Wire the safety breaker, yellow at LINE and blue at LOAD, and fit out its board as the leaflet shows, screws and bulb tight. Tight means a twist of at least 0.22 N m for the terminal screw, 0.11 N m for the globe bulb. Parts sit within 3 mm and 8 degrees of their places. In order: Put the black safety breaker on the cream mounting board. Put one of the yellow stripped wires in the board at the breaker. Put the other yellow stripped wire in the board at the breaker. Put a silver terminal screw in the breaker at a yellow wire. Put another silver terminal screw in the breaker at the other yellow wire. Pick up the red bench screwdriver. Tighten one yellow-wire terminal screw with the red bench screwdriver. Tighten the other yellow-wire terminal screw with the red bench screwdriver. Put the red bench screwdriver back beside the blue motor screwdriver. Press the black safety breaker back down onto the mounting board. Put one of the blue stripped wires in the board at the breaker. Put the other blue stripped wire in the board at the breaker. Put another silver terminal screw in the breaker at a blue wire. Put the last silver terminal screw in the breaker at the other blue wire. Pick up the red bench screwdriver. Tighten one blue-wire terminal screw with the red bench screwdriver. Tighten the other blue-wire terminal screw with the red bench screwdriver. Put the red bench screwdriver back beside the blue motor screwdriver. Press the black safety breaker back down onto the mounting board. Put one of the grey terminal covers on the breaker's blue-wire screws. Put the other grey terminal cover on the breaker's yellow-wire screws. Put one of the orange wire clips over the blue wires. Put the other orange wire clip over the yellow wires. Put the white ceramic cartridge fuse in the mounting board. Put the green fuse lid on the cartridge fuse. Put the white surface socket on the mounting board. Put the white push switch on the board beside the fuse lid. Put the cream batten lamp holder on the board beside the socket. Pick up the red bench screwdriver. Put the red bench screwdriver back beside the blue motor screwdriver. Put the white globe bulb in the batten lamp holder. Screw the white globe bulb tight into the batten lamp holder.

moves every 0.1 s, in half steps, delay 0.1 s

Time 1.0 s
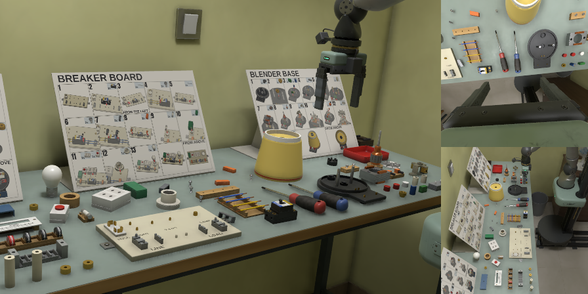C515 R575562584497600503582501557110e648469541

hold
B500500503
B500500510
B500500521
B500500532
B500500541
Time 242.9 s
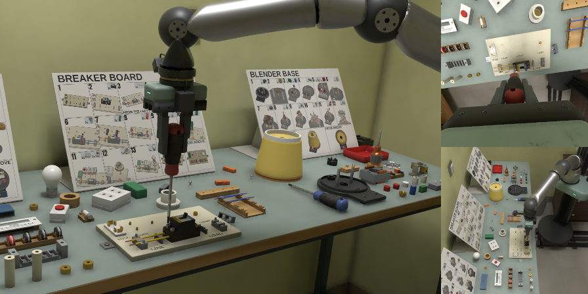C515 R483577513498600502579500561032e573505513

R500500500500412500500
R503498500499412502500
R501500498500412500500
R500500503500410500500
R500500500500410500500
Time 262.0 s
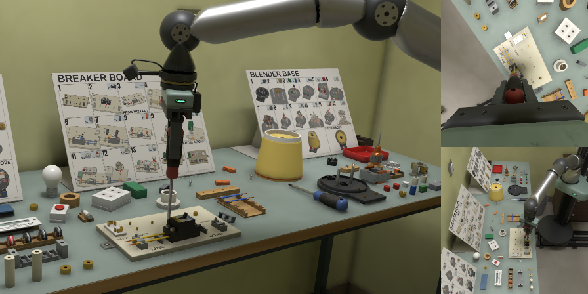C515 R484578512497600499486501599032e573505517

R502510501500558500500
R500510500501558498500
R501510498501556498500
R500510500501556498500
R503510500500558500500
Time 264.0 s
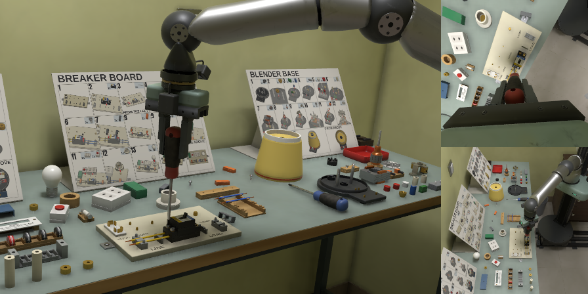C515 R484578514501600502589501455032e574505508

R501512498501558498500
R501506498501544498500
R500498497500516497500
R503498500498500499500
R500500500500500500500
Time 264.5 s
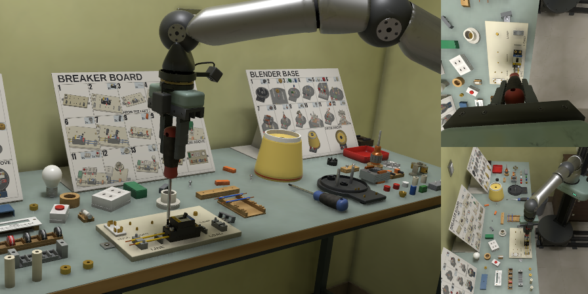C515 R484578514502600503570501429032e573507507

R500500500500502500500
hold
hold
hold
R500492500
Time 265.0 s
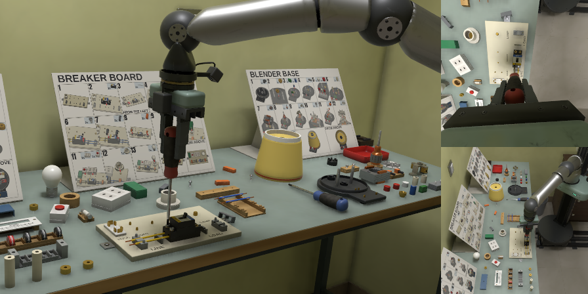C515 R484578514502600503570501428032e573506507

R498486499
R498480499
R498480499
R497476500499490502500
R502478501499478502500
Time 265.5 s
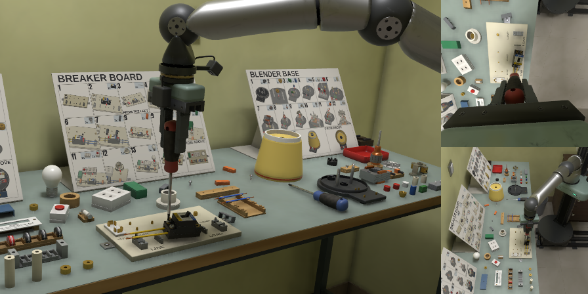C515 R484575514502600503570501429032e573506507

R502484501500474500500
R502482501500474500500
R500480500500474500500
R500480500500472500500
R502488501501470498500
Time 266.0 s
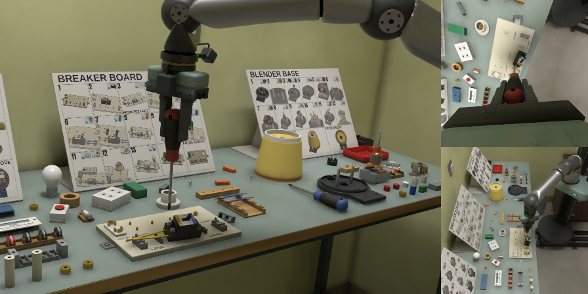C515 R484569514501600503586501449032e574504509

R508496503503468500500
R508500503503468500500
R505498506501468498500
R504500511501466498500
R505498509501466498500
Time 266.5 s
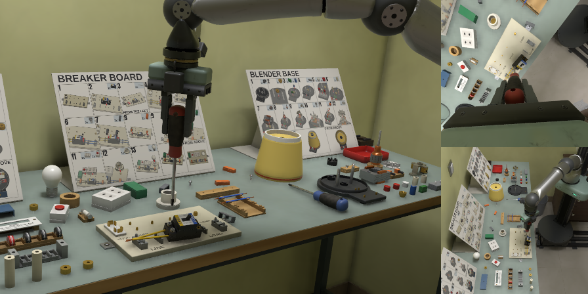C515 R485568515501600505597501477032e575502509

R506496505503468500500
R506500505503468500500
R508500506503468500500
R505498509501468498500
R505498506501468498500
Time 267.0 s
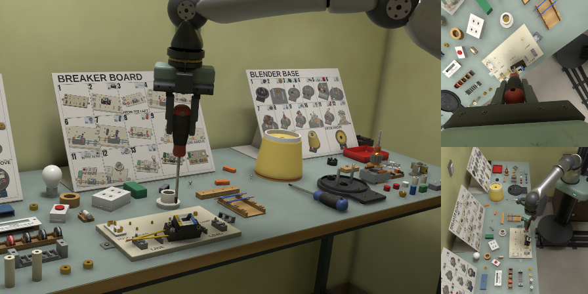C515 R487568517499600507600500509032e577498510

R506500505503466500500
R509498505503466500500
R507498508501468498500
R505498509501468498500
R504500508501468498500
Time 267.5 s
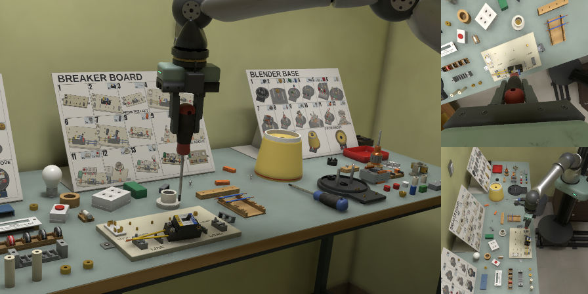C515 R488568519498600509592499540032e578495511

R506498505503468500500
R508498506503468500500
R507498508501466498500
R505500509501466498500
R507500508503468500500
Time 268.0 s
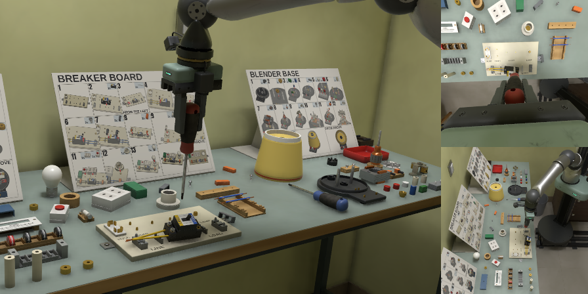C515 R490568520496599509574497567032e580492513

R508496506503468500500
R510498507505468496500
R511502511508468493500
R515502514508466493500
R513500515508466493500
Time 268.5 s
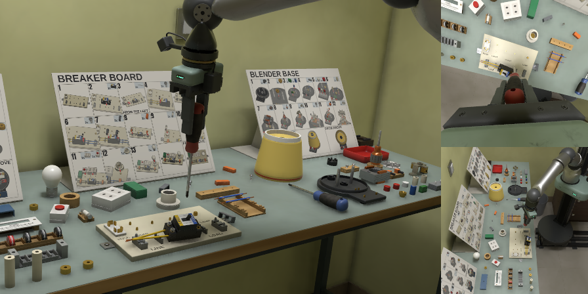C515 R492568522495599512553492585032e582489514

R510500513509468492500
R510500513509468492500
R512500514508466493500
R513500513509466495500
R513502510510466493500
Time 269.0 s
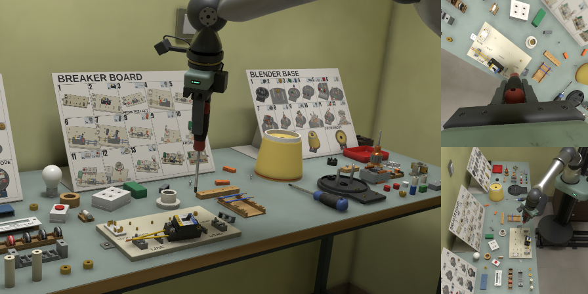C515 R495568526497598518522483596032e583487514

R509500512509466492500
R511498516508468493500
R513500515508468493500
R516500512509466495500
R511500511510466493500
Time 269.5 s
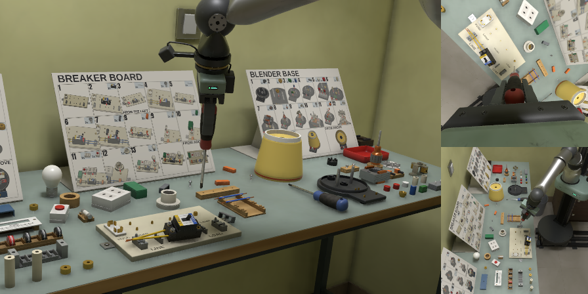C515 R499568530496596526486473595032e585484514

R507500513509468492500
R509502512509468492500
R510500513508468493500
R513500510509466495500
R513500513509466495500
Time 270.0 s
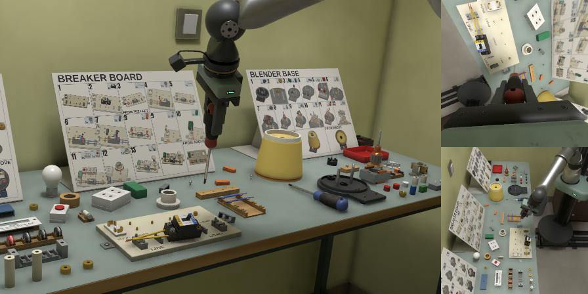C515 R502569533493594533455468583032e588480514

R512498514508466493500
R509500512509468492500
R506502512509468492500
R513500510509466495500
R513498515509468495500
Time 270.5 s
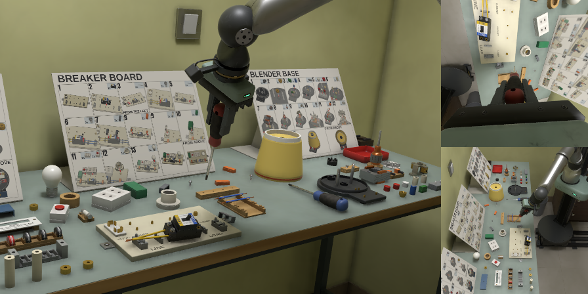C515 R505569536488592538429465562032e592476515

R518506519515470494500
R523514523522474494500
R527516524526476495500
R528514526526476495500
R526514528525476494500
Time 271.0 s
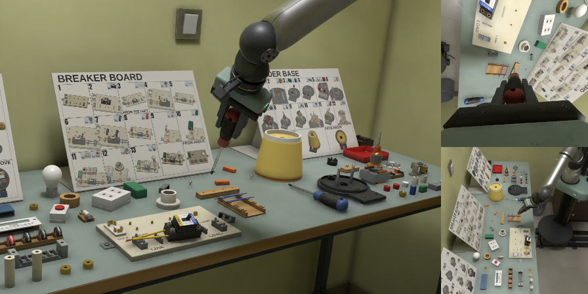C515 R512572542481585550414461533032e596473513

R528514526525476494500
R529516525526476495500
R529514528526474495500
R529514528526474495500
R530514526525476497500
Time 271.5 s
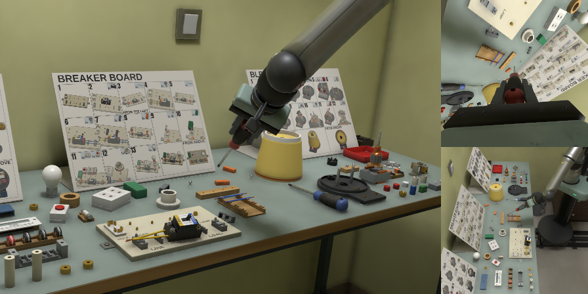C515 R519576549472573562408461505032e599471505

R527514524525476497500
R526512525525476494500
R533520526526480495500
R544526529528484496500
R545530530529484495500
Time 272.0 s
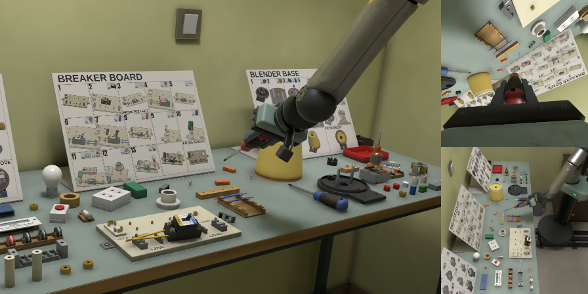C515 R527581556460559570409467476032e599474496

R544530531529484495500
R545530530529484495500
R548528529528484496500
R546528528528484496500
R545530530528484496500
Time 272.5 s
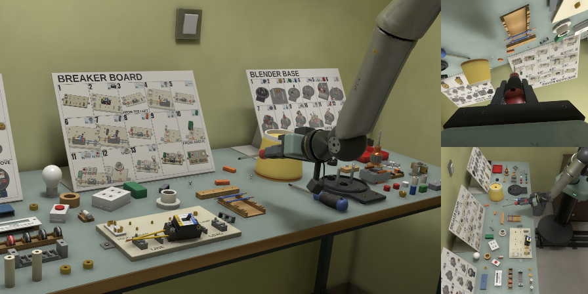C515 R542590566450538577414482453032e591485489

R544530529528486496500
R548530527528486496500
R551536516523488500500
R550538508515492504500
R529522502
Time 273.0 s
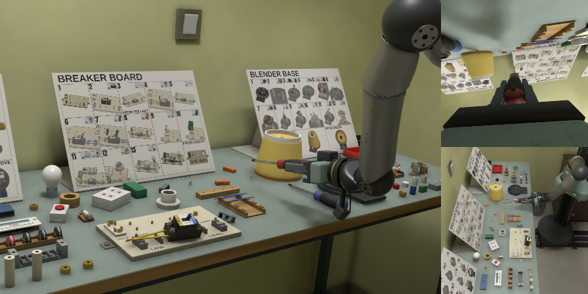C515 R553598572441522577420496440032e579506486

R510506500503500500500
hold
hold
R523518500506498502500
R547536501511494506500e482592481
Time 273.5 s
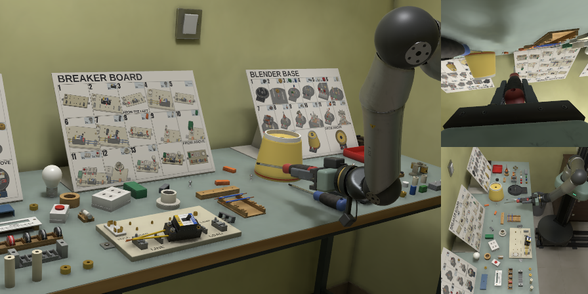C515 R557601572439519577421498439032e577513485

R553540500514492505500
R547540498514494505500
R530538498
R510534497
R502534497
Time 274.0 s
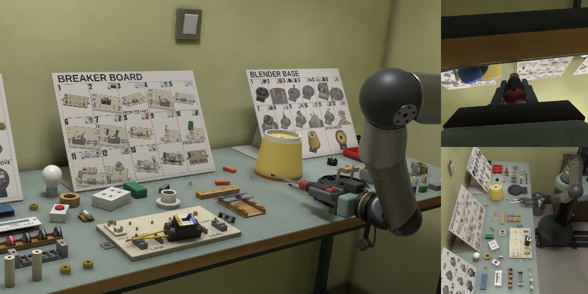C515 R569612572435509575424501435032e574538481

R500532497
R500520497
hold
hold
hold
R499500502
